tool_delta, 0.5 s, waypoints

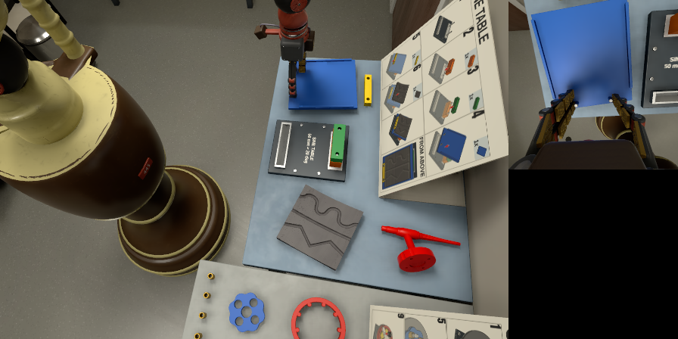R 18 749 603, 0 100 0, -19 0 -98, 77. Camera 793, -12 91 41, 99 13 0

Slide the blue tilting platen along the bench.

R461514500500500471489
